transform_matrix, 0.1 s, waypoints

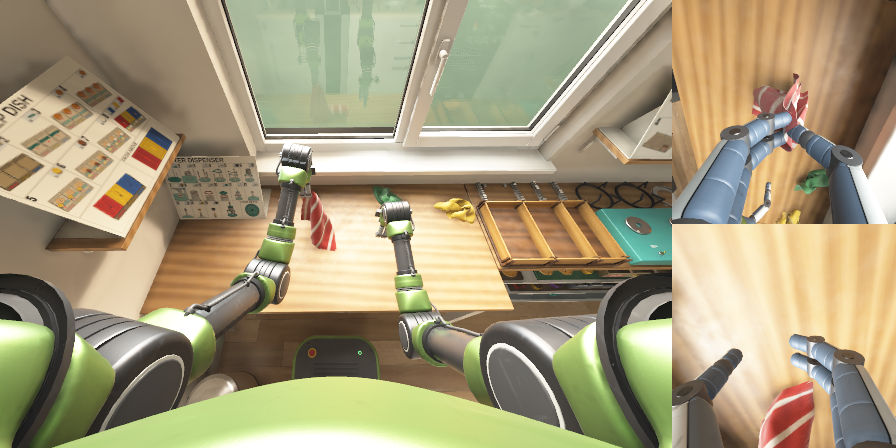R 572 -186 901, -1 7 -100, -99 15 2, 53, tips 0 -55 145, 12 14 147, -12 14 147. L 653 110 1042, -6 0 -100, 100 2 -6, 0, tips 0 11 145, 12 -1 145, -12 0 146. Base. Head 0 58. Camera 104 -1 1708, 53 0 -85, 0 -100 0
right matrix: -0.147 -0.989 -0.013 0.572 -0.987 0.145 0.070 -0.186 -0.068 0.023 -0.997 0.901; gripper: 0.053; thumb: 0.000 -0.055 0.145; index: 0.012 0.014 0.147; middle: -0.012 0.014 0.147
left matrix: -0.022 0.998 -0.059 0.653 1.000 0.022 -0.002 0.110 0.000 -0.059 -0.998 1.042; gripper: 0.000; thumb: 0.000 0.011 0.145; index: 0.012 -0.001 0.145; middle: -0.012 0.000 0.146
base: 0.000 0.000 0.000
head: -0.001 1.013

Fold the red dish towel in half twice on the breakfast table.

right matrix: -0.141 -0.990 -0.020 0.572 -0.987 0.139 0.077 -0.186 -0.074 0.030 -0.997 0.901; thumb: 0.000 -0.056 0.145; index: 0.012 0.015 0.147; middle: -0.012 0.015 0.147
left matrix: 0.036 0.997 -0.073 0.666 0.999 -0.036 0.000 0.079 -0.003 -0.073 -0.997 1.070; thumb: 0.000 -0.016 0.128; index: 0.012 0.020 0.134; middle: -0.012 0.023 0.133
head: 0.002 1.013
